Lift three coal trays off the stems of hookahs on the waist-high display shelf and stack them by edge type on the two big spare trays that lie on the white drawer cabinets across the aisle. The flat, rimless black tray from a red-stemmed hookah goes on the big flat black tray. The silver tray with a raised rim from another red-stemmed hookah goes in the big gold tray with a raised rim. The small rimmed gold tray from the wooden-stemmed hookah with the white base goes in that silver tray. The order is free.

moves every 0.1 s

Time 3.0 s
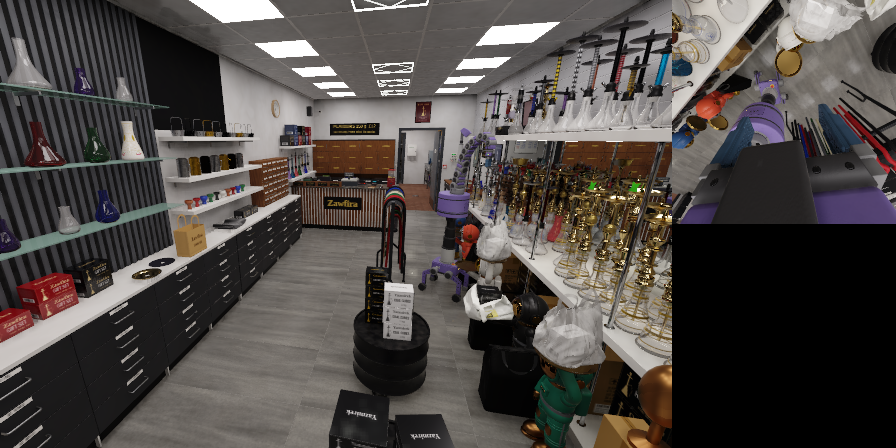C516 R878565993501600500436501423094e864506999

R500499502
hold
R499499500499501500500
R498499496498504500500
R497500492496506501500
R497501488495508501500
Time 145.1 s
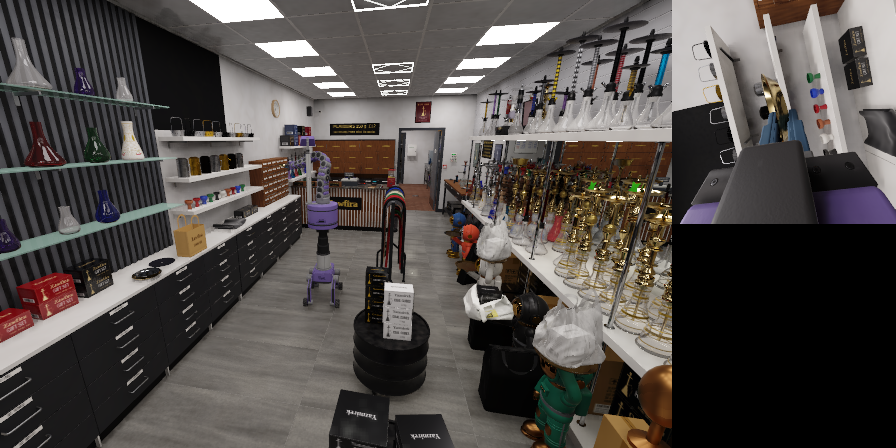C516 R346577999422513561511599494015e444541999

B473529520
B471531521
B468534523
B466536525
B465538526
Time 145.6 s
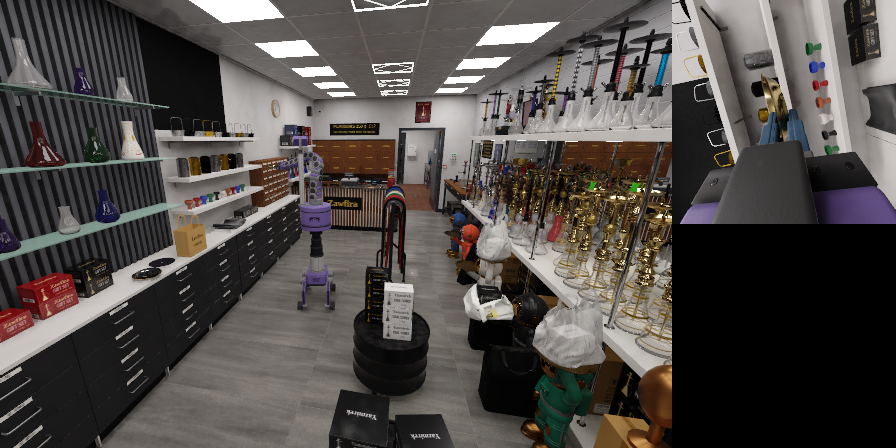C516 R317577999417513554512599495015e422541999

B462540527
B460542529
B459544530
B457546531
B455547532
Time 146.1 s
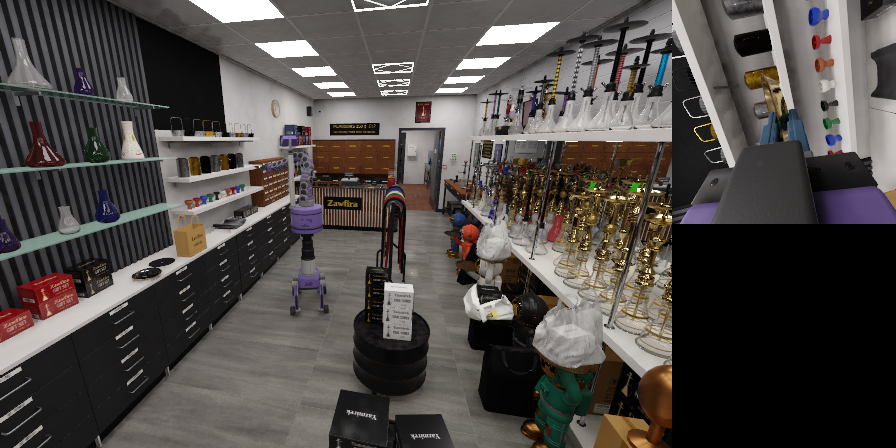C516 R285577999411513545512599496015e394541999

B453549533
B453549534
B452550535
B450552536
B449553536
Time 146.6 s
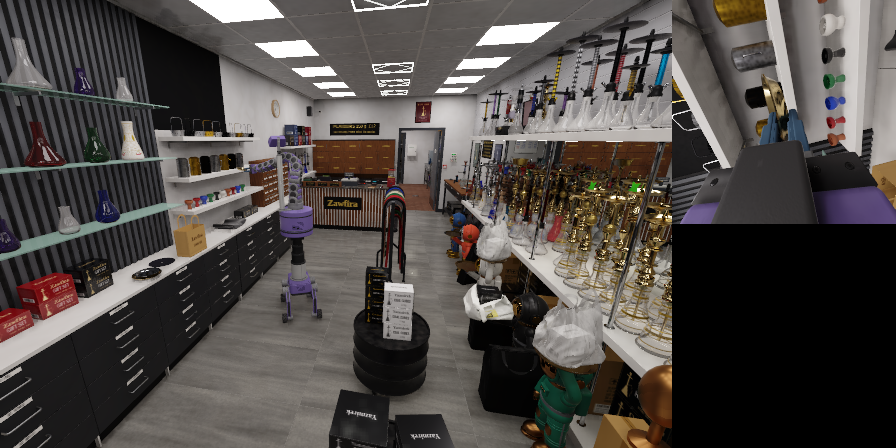C516 R253577999406513532513599498015e366541999

B449553536
B448554537
B449553537
B449553537
B448554537
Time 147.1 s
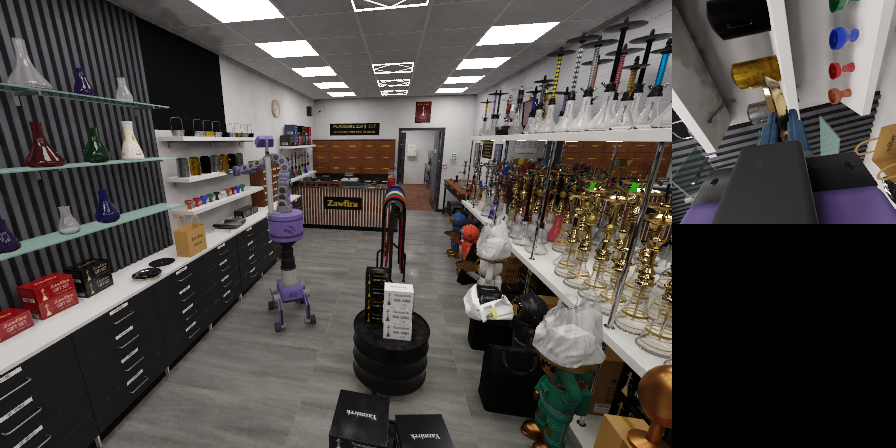C516 R227577996403513520513599499015e342541982

B449553536
B448554537
B450553536
B450552536
B451550535
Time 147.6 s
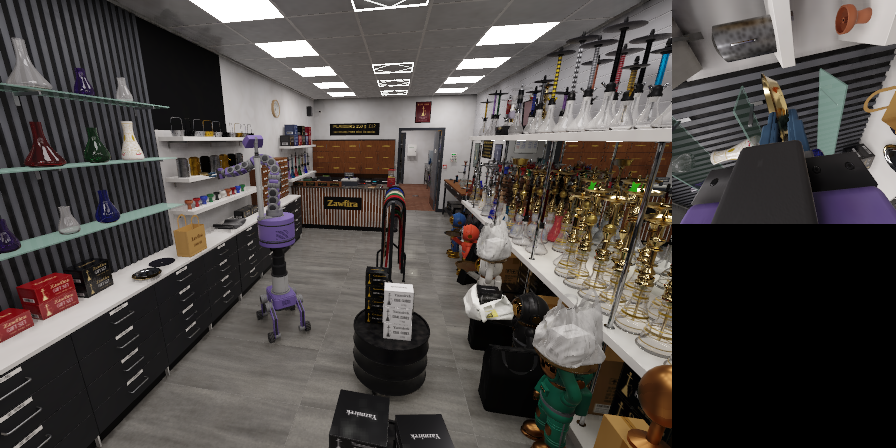C516 R206577931401513505513599501015e323541939

B453549534
B453549533
B454548533
B456546532
B458545531
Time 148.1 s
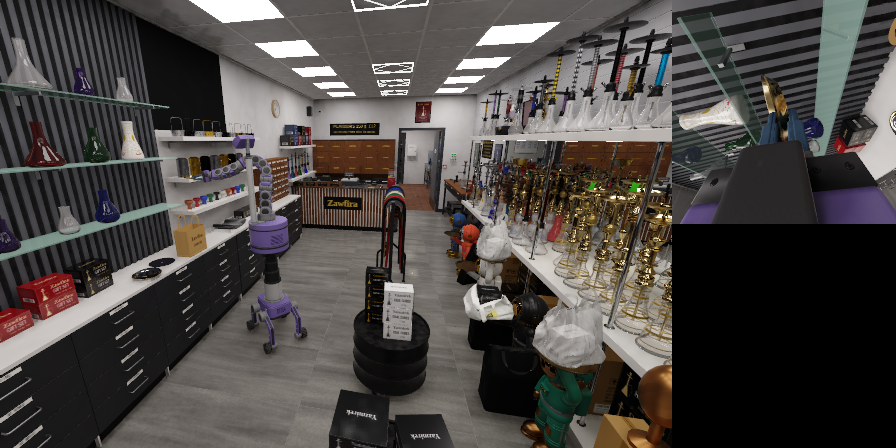C516 R197577876401513492513599503015e312541899

B460542529
B462540527
B464538526
B465537525
B468534523
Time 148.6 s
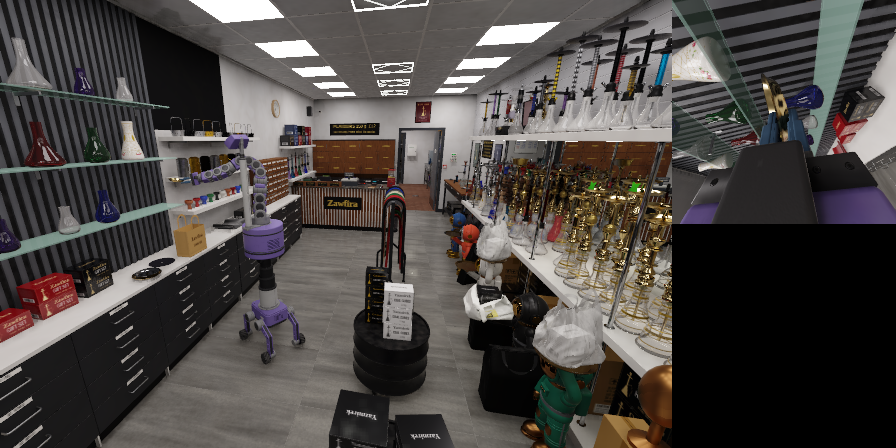C516 R195577830402513482512599504015e307541865

B470532522
B473529520
B476526518
B478524516
B481521514
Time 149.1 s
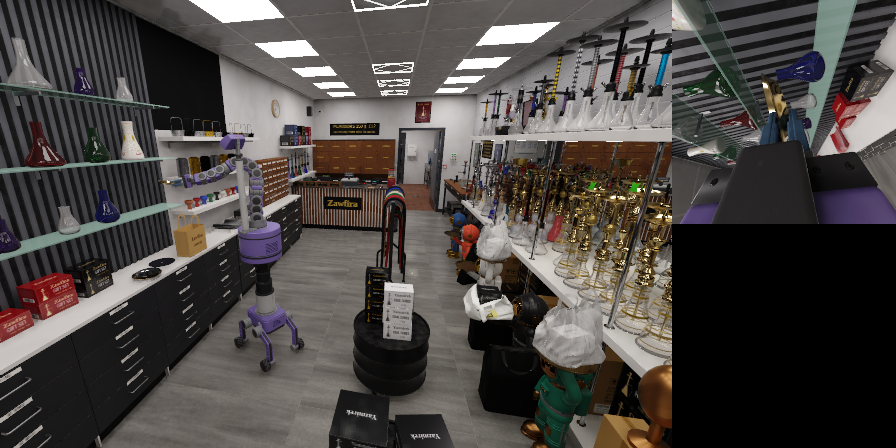C516 R195577799404513475512599505015e305541841

B484518512
B486515510
B489512508
B492509506
B494506504
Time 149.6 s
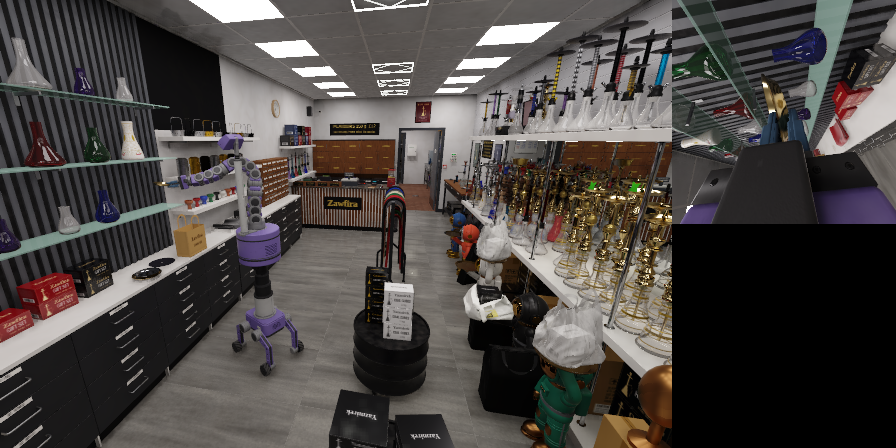C516 R197577781405513471512599506015e305541829

B497503502
hold
hold
hold
hold
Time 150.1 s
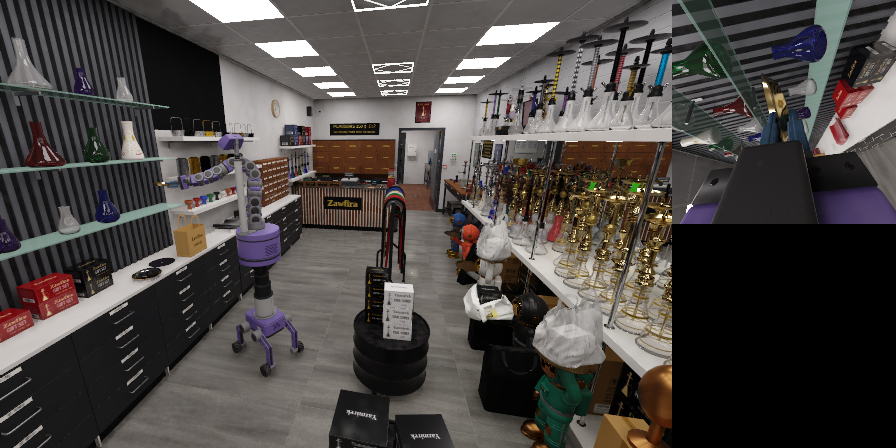C516 R197577780405513471512599506015e304541828

hold
hold
hold
R501500500
R497510500500500499500
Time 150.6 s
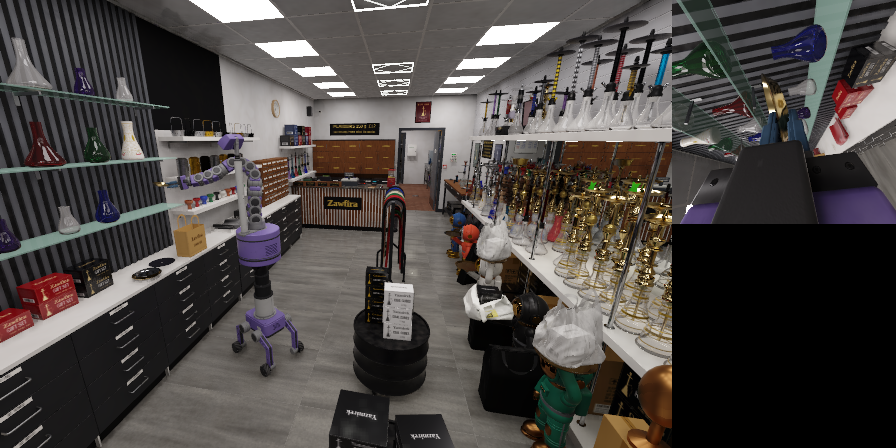C516 R197578780405513471512599506015e304541827

R491522500501501498500
R485535499501501497500
R482545498501501496500
R482548501501501496500
R485547502502501496500
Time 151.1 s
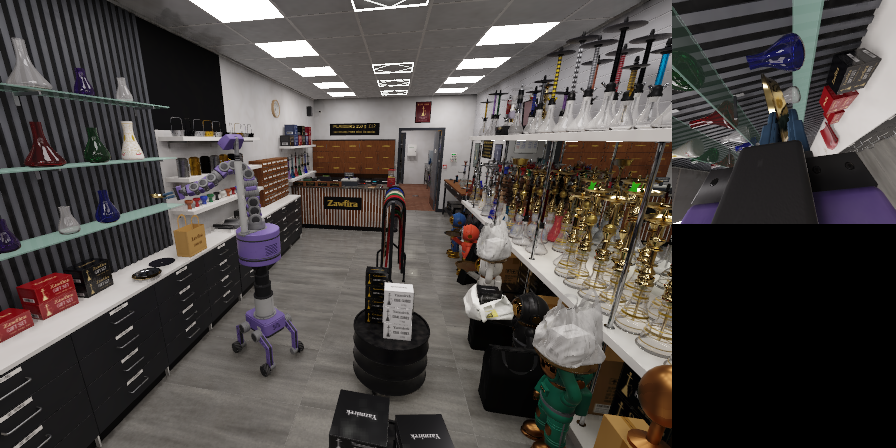C516 R187601779406520473519598508015e288551828

R488548503502501495500
R490548503501501496500
R491551503501501495500
R491551504502501495500e471527495
R492550503502501495500
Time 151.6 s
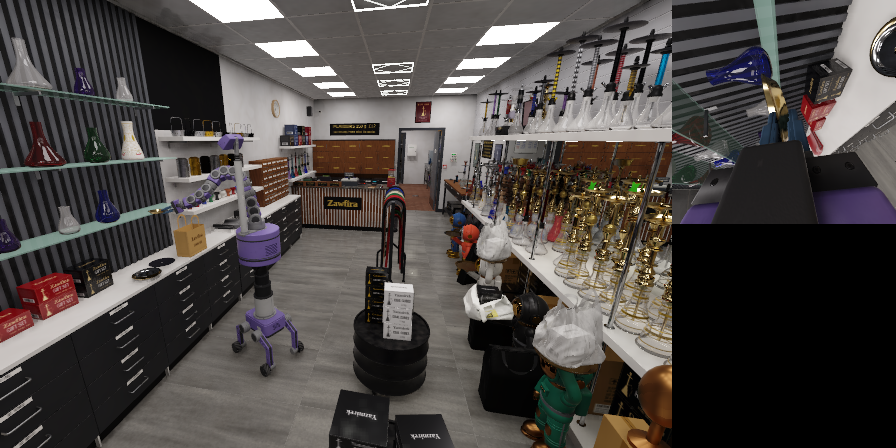C516 R180629781408529475527596510015e272566828

R493549501501501495500
R492549500501501495500
R490548499501501495500
R489547498501501495500
R489546498501500496500
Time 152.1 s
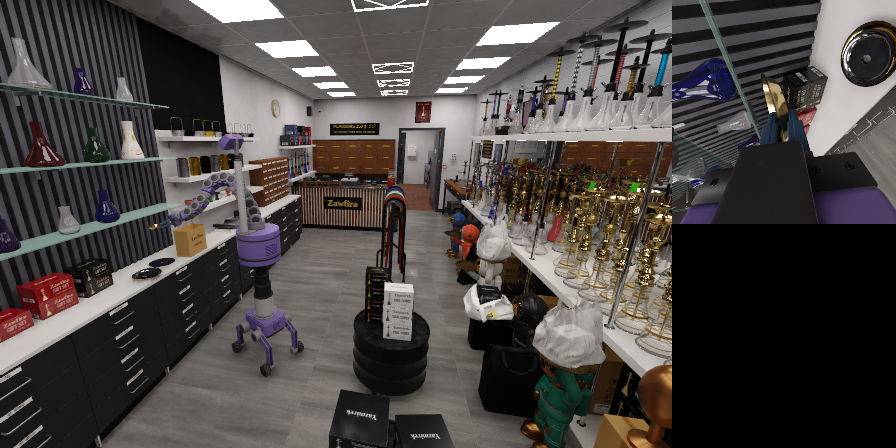C516 R173657780411538477537592512015e257583825

R490548498501500496500
R490549498501501496500
R488548498501501496500
R485548498501500496500
R486547497501500496500
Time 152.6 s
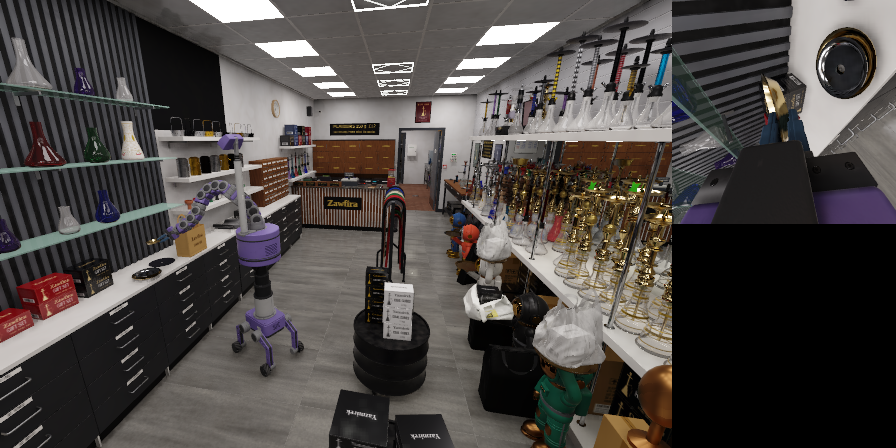C516 R165685779414546478544589513015e245603820

R487547496502500497500
R489546495502501497500
R490544494501501497500
R492538495501500497500
R494528497
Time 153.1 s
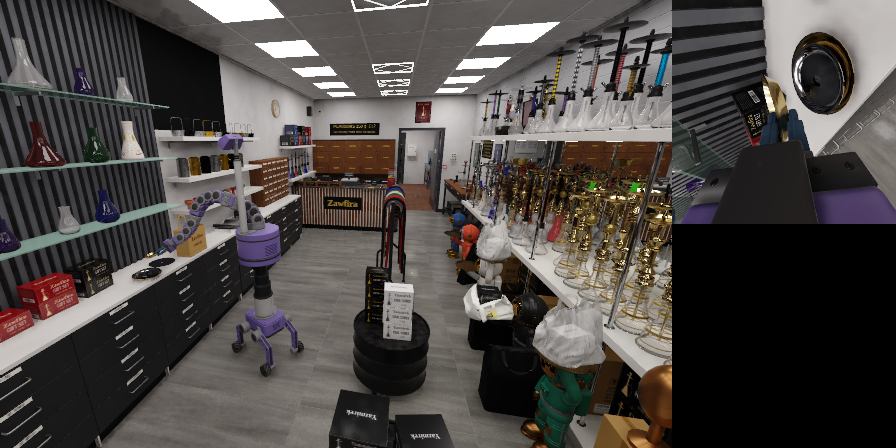C516 R159710777417552479550585516015e238622808

R497513498
R501501498
hold
hold
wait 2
R501498500
